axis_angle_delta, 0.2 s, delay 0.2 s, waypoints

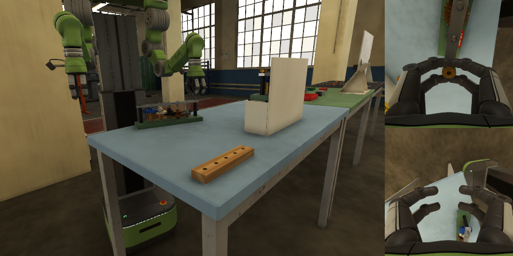R 422 -267 1021, 0 1 -100, -99 12 0, 35, tips 18 -26 130, 18 25 131, -18 25 131, -18 -25 131. L 402 249 986, 0 0 -100, -100 -3 0, 0, tips 18 6 129, 18 -4 129, -18 -6 130, -18 6 130. Base. Camera 1320 -308 1118, -83 48 -27, 51 86 -3

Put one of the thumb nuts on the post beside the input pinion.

right position: 0.0 0.0 0.1; gripper: 3.4; thumb: 0.0 0.0 0.0; index: 0.0 0.0 0.0; middle: 0.0 0.0 0.0; ring: 0.0 0.0 0.0
left position: -0.1 -0.6 -0.2; rotation: 0.00 0.02 1.00 3.0; thumb: 0.0 -0.8 -0.5; index: 0.0 1.3 -0.8; middle: 0.0 1.4 -1.0; ring: 0.0 -1.4 -1.0
base: 0.0 0.0 0.0
